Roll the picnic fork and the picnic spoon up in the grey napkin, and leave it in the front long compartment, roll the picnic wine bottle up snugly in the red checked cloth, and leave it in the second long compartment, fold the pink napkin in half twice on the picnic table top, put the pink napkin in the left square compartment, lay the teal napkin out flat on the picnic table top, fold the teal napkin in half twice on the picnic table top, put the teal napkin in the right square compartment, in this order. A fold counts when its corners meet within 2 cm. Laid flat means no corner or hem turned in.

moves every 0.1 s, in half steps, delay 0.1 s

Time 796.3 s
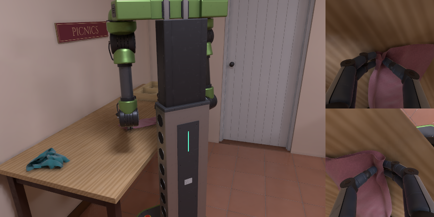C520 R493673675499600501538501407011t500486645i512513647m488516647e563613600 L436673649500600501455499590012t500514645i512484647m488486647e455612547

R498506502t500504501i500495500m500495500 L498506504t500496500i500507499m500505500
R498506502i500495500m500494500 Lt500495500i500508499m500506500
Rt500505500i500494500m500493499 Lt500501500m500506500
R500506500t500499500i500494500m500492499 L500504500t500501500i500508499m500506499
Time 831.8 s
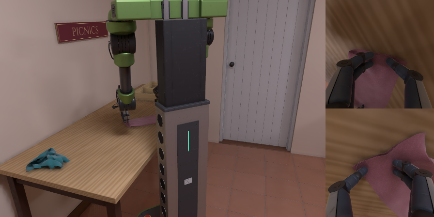C520 R493673705500600499493499400053t500466645i512536646m488536646e545613619 L426671678513595472454531583027t500522645i512479647m488479647e446608595

Rt500514498i500488499m500488499 L500500498
Rt500511498i500491499m500490499
Rt500504500
Ri500497501m500496501
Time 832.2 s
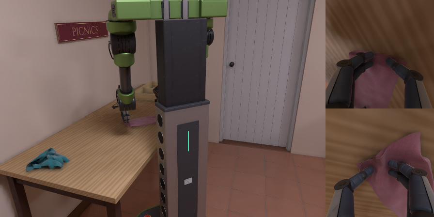C520 R493673705500600499493499400028t500479643i512525645m488525645e545613619 L426671678513595472454531583026t500522645i512479647m488479647e446608594

Rt500498502i500499501m500498501
Ri500500501m500499501
hold
Rt500499501 L502502498
hold
L502500498
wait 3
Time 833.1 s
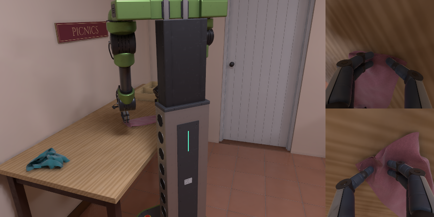C520 R493673705500600499493499400029t500478645i512524646m488524646e545613619 L426671677513595472454531583026t500522645i512479647m488479647e446608594

Rt500502499i500498500m500497500
Rt500505498i500495499m500494499
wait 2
Rt500501500i500499500m500498500
Rt500499501i500501501m500500501
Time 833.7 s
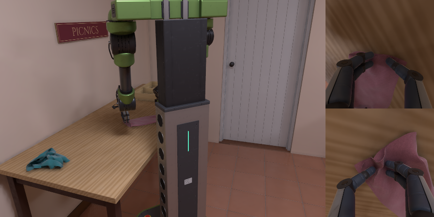C520 R493673705500600499493499400022t500481644i512520645m488520645e545613619 L426671677513595472454531583026t500522645i512479647m488479647e446608594

Rt500497501i500502501m500501501
Rt500497501
Rt500498501i500502501 L500502498
Rt500498501m500501501
R502502498 L500498498t500508500i500494500m500494500
R502494498t500497501i500504501m500503501 L500492500t500510500
R502484498t500494501i500506501m500506501 L500482500t500510501m500494500
R500470498t500492501i500507501m500507501 L500472500t500508501i500497500
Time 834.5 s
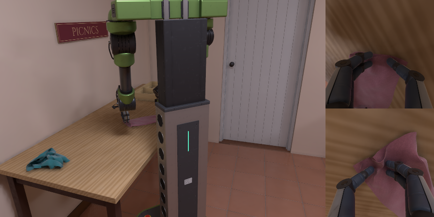C520 R493673705500600499493499400027t500478645i512522646m488522646e545613619 L426671677513595472454531583037t500528645i512474647m488474647e446608594

R500458498502498500500 L502462500502500500500t500502500
R500450498502494502500 L502454496506500502500t500498500
R502448496502488504500i500501500 L502450494510500502500t500496500
R504448494502484504500 L504450492514498502500t500497500
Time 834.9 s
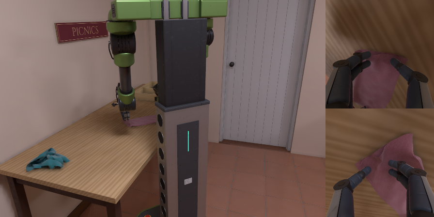C520 R493666705500600500495500400039t500471646i512528647m488527647e546613619 L426664678512596473454529584042t500531646i512472647m488472647e446609593

R504450492502482504500 L504452490516498502500
R506452492502480506500 L504454488518498504500
R508454490502480506500 L504456488520498504500
R508456490502478506500 L506458486520498504500
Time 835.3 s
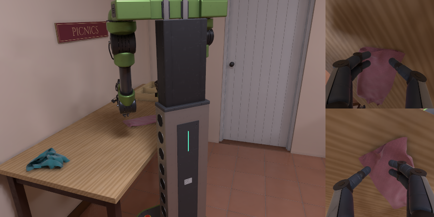C520 R494658704497600501506501400040t500471646i512528647m488528647e548613616 L426657676511598483453520586040t500529646i512472647m488472647e448611586

R508458488502478506500 L508460484520498504500
R510460486502478506500 L510462482520498504500
R510462484504480506500 L510464478520498504500
R510464482504480506500 L512468476520496502500
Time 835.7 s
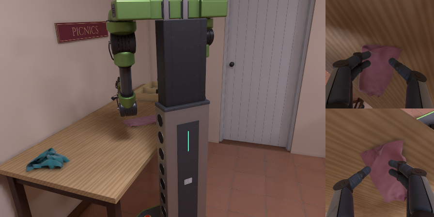C520 R495651702493600502518503402040t500471646i512528647m488528647e550614613 L428650674509599495451509587040t500529646i512472647m488472647e449612579

R510468482504480506500 L512470474520496502500
R510472482502480506500 L512476474518498502500
R508478484502482506500 L512480476516498504500
R506484486500486504500 L510486480512498502500
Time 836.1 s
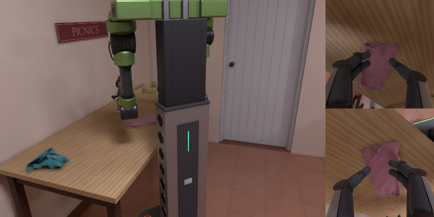C520 R496646699490599503529506404040t500471646i512528647m488528647e552614610 L429645671508600506450499587040t500529646i512472647m488472647e451613570

R506490490 L508490486508500502500
R504494494500496502500
R502498496 L502498496502500500500
hold
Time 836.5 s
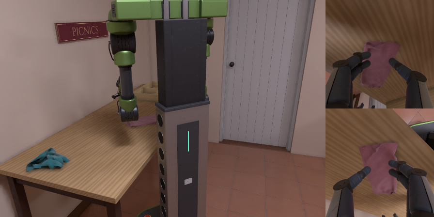C520 R497644698488599503534507406040t500471646i512528647m488528647e553614609 L430644669507599511450494586040t500529646i512472647m488472647e452614566

hold
hold
R498500500500502500500
R496500504500508498500
R492502510502514498500
